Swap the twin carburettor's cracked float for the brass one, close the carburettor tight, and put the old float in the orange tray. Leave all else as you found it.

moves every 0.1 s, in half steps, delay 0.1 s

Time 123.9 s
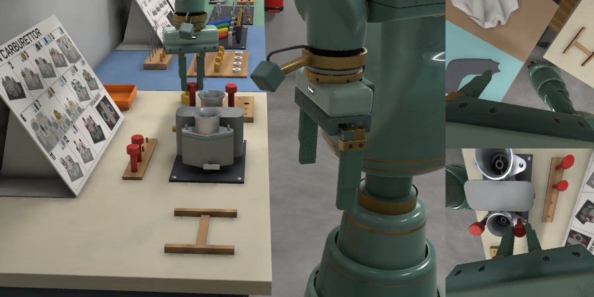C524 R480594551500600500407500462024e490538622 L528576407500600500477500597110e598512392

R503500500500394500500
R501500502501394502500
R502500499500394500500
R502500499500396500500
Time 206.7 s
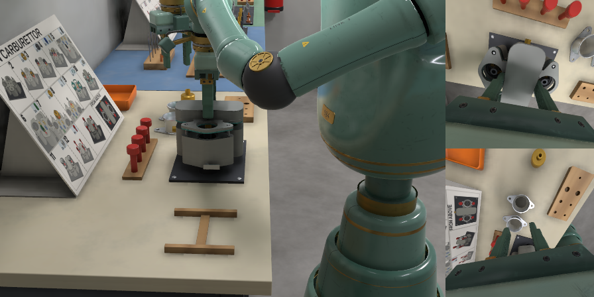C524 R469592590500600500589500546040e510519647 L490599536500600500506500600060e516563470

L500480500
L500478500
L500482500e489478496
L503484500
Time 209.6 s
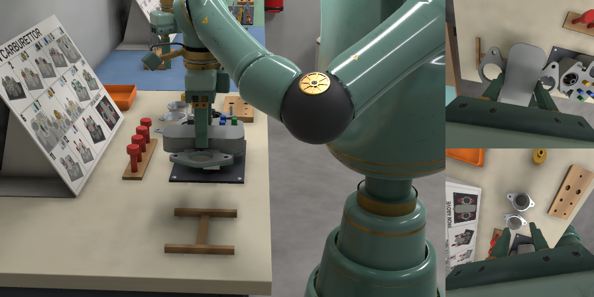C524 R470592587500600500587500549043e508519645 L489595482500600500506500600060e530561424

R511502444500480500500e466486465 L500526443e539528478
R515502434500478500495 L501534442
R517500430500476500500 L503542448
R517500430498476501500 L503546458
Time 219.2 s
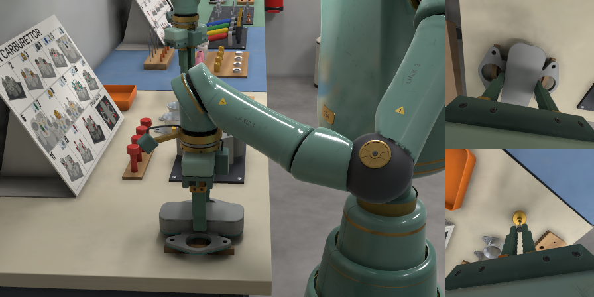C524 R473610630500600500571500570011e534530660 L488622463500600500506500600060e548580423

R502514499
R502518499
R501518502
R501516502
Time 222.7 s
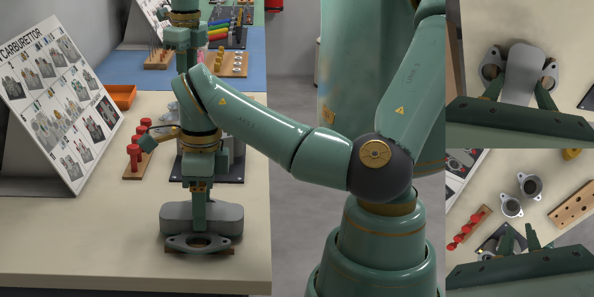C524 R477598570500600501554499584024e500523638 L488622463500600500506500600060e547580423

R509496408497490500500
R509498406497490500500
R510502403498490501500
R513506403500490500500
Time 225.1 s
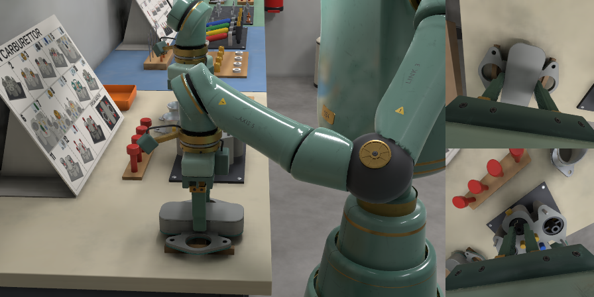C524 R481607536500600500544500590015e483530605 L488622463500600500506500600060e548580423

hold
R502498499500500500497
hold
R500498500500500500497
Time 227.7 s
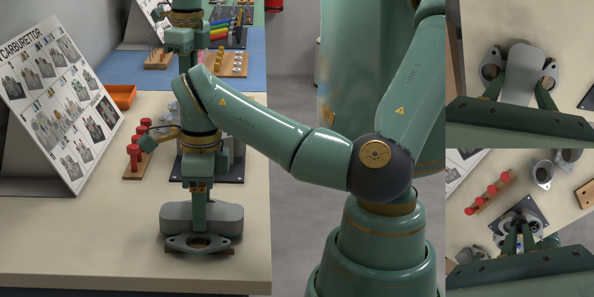C524 R478592552500600499547501588013e490520622 L488622463500600500506500600060e548580423

R478500594502510499500
R474502589500510500500
R473506585501510502500
R471510582503510500500
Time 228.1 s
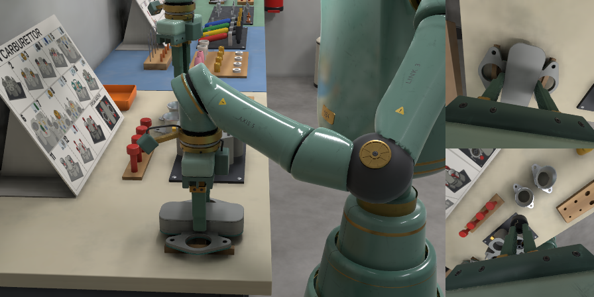C524 R472592572500600499554501584013e500521637 L488622463500600500506500600060e548580423

R469512578503510500500
R467514580500510500500
R467516580500510500500
R469520578501510502500
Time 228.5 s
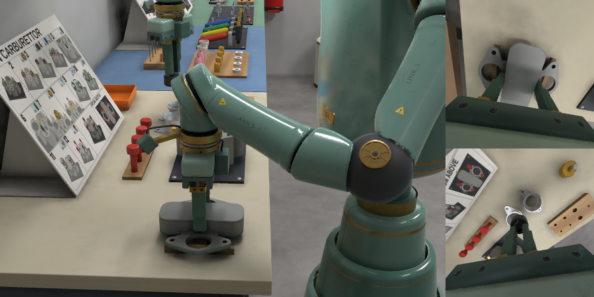C524 R465596591501600499561500579013e508524645 L488622463500600500506500600060e548580423

R467524577501510502500
R469526576501510502500e519504516
R473526575501510502500
R475526576501508502500
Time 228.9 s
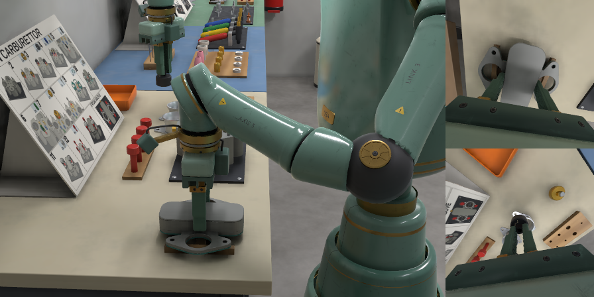C524 R458602608500600499566500575013e513525649 L488622463500600500506500600060e548580423

R479530578500508500500
R479534583500508500500
R478536581501508502500
R482544566501506502500
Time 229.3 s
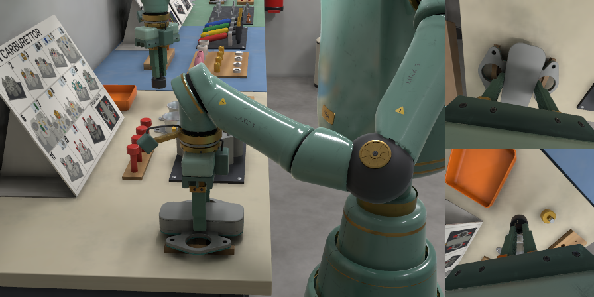C524 R453610625500600499571500571013e516528651 L488622463500600500506500600060e548580423

R489550548503504500500
R493548528
R497542510
R500528503
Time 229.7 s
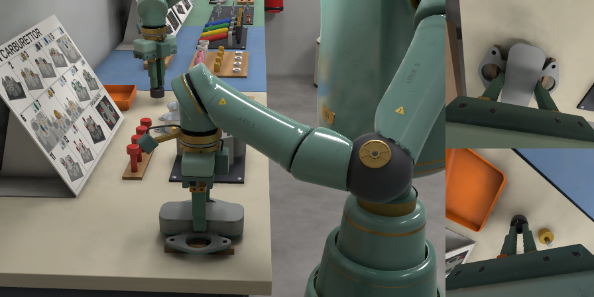C524 R452620631501600500571499570013e513531650 L488622463500600500506500600060e548580423

R500514500498500501500
hold
R500502500
hold
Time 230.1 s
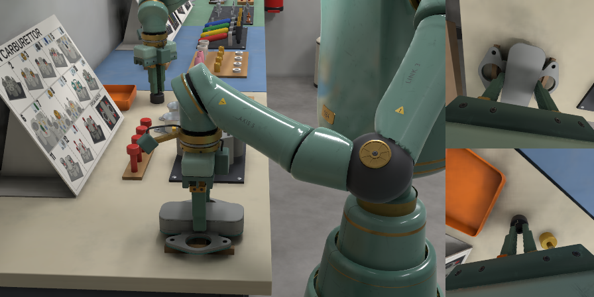C524 R452622631500600500571500570013e513532649 L488622463500600500506500600060e548580423

hold
hold
R502500499500500500511
hold
hold
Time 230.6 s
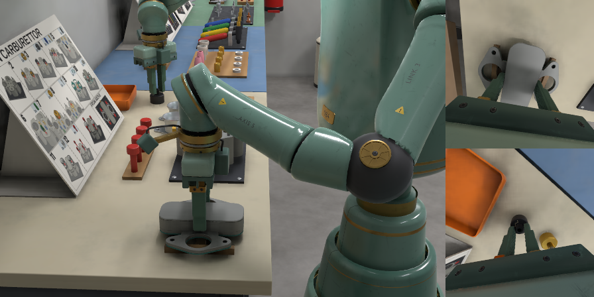C524 R452622631500600500571500570024e513532649 L488622463500600500506500600060e548580423

hold
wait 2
R501488502
R501478502
R506470501
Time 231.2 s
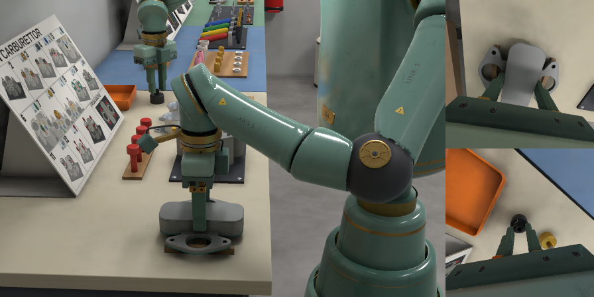C524 R452619631500600500571500570024e513532650 L488622463500600500506500600060e548580423

R514466502
R527470500
R540478497
R546488498
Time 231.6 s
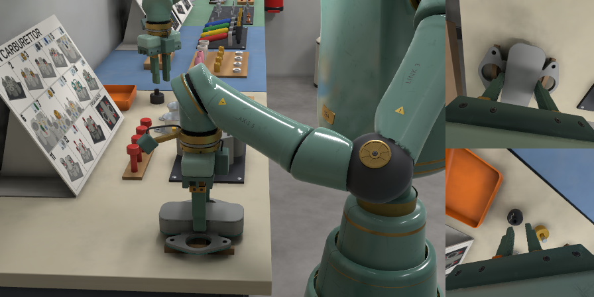C524 R457614631500600500571500570024e520530654 L488622463500600500506500600060e548580423

R547494500
R547498500
R544500499
R543504500
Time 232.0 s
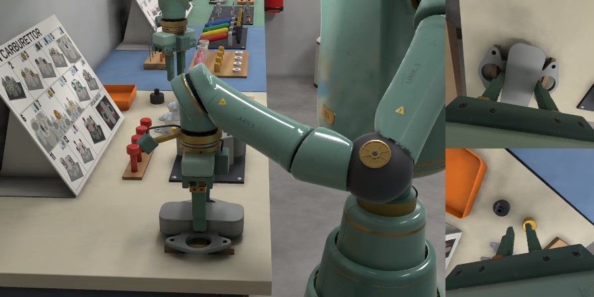C524 R468613630500600500571500570024e528530658 L488622463500600500506500600060e548580423

R538512501
R526526501
R513536500
R504534499
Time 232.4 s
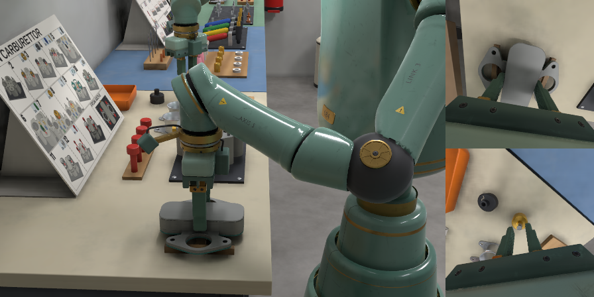C524 R473618630500600500571500570024e531531659 L488622463500600500506500600060e548580423

R502526499
R499514498
R500504500
hold
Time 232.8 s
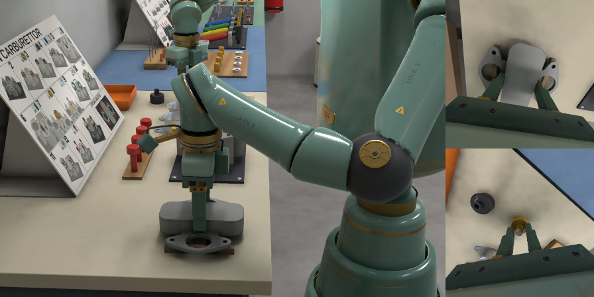C524 R473622630500600500571500570024e529532658 L488622463500600500506500600060e548580423

hold
R500498500500500500496
hold
R502500499500500500496
R503500500
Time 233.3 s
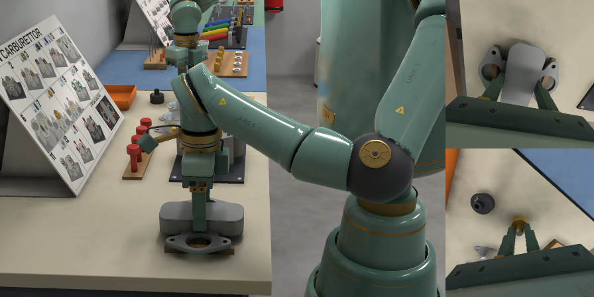C524 R473622630501600500572500570016e529532658 L488622463500600500506500600060e548580423

R501498502500500500496
hold
R500500500500500500496
R502500499
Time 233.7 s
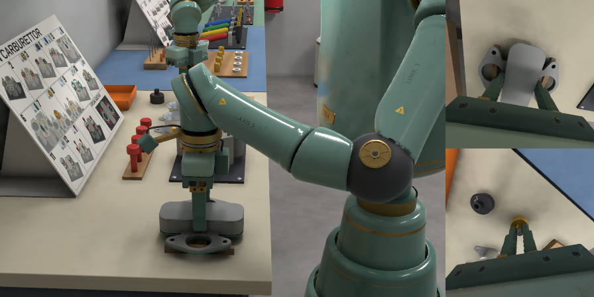C524 R473622630501600500571500570013e529532658 L488622463500600500506500600060e548580423

hold
hold
hold
R500486500
R500472500
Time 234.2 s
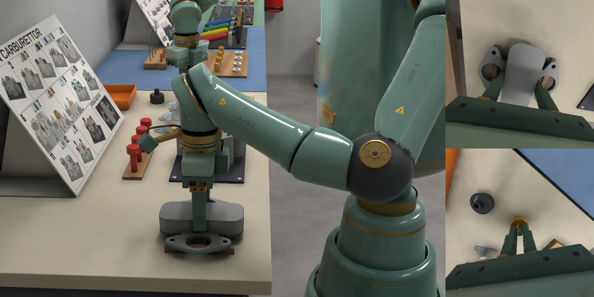C524 R473621630501600500571500570013e530532659 L488622463500600500506500600060e548580423

R500460497
R502450489
R503436470500498500500
R506430451500496500500
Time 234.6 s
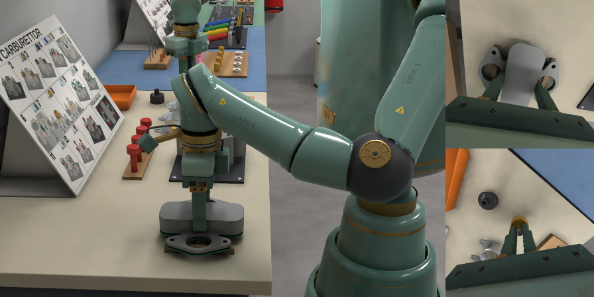C524 R473612628500600500571500570013e533531660 L488622463500600500506500600060e548580423

R508438437500494500500
R509452431500494500500
R507464430499492498500
R507472430499492498500e461486484
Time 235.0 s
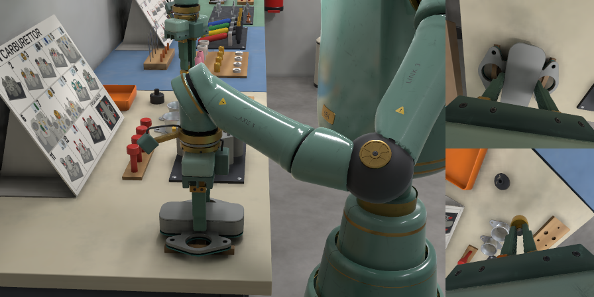C524 R474600615500600500568500573013e529529658 L488622463500600500506500600060e548580423

R508476424500492500500
R508478417500490500500
R510482413499490498500e440482467
R510484413499490498500
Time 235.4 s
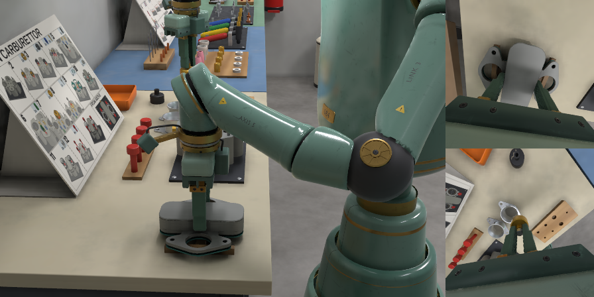C524 R475595598500600500563500578013e517525652 L488622463500600500506500600060e548580423

R510484413500490500500
R510486410498488501500
R511490412497488500500
R510494413497490500500
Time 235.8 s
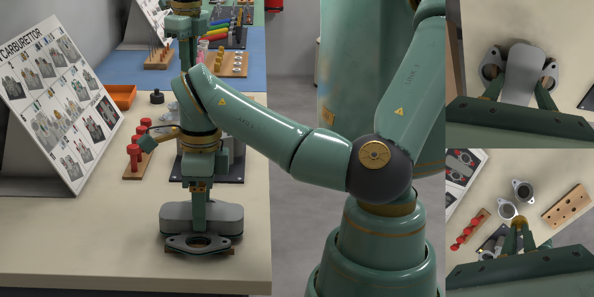C524 R478592576500600500556499583013e504522641 L488622463500600500506500600060e547580423

R507498412498490501500
R505498414500488500500
R507498415500488500500
R505500416498488501500
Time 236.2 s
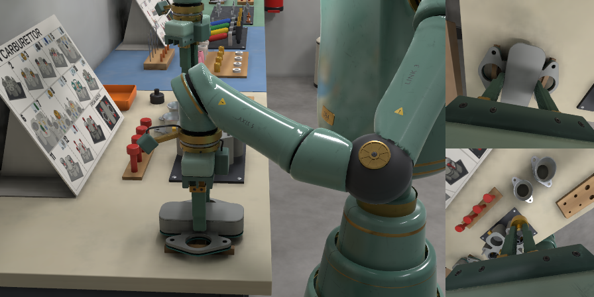C524 R479592559501600501549499587013e492521626 L488622463500600500506500600060e547580423

R506500418497490500500
R509502421497492500500
R510512433
R509522448
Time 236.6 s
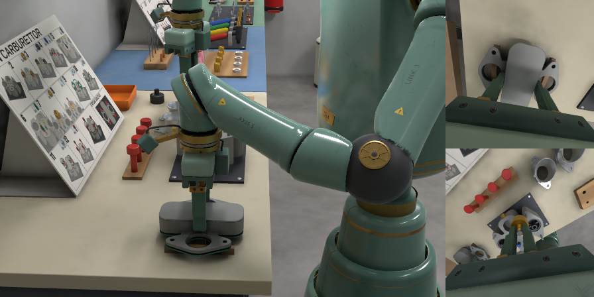C524 R480593540501600500543500590013e484522611 L488622463500600500506500600060e547580423

R506526471
R502522489
hold
hold
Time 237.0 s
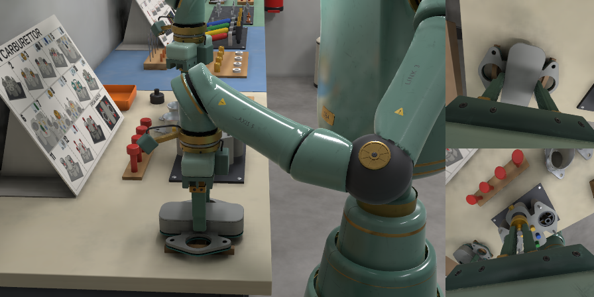C524 R481597536501600500543500590013e483525606 L488622463500600500506500600060e547580423

hold
hold
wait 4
R500504500
R502508499
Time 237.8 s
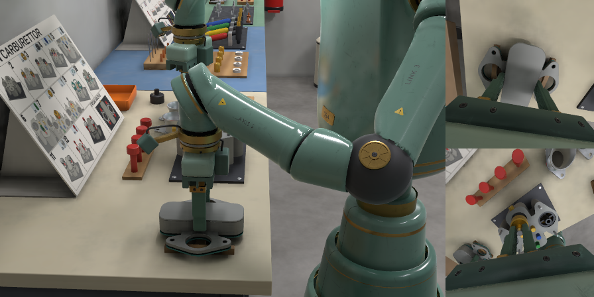C524 R481598536500600500543500590013e483525606 L488622463500600500506500600060e547580423

R502510499
R500512500
R501514502
R503512500
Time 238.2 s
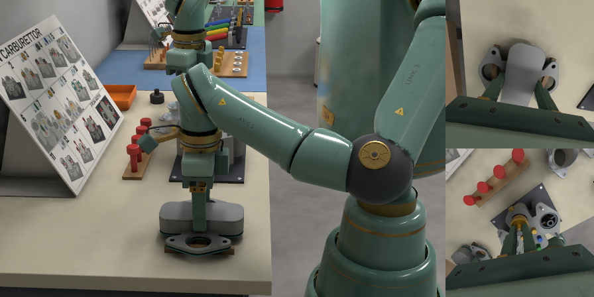C524 R480601536501600500543500590013e483527606 L488622463500600500506500600060e547580423

R503510500
R501508502
hold
hold
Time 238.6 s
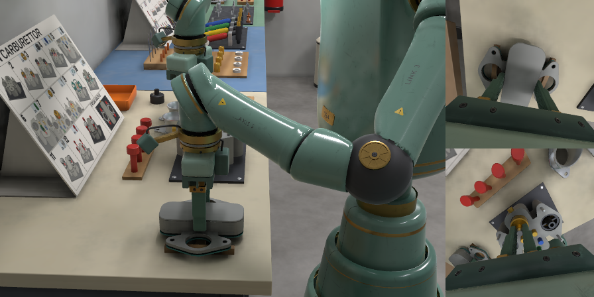C524 R481602536500600500543500590013e483528606 L488622463500600500506500600060e547580423

hold
R502502499
R500506500
R501510502
R500514500
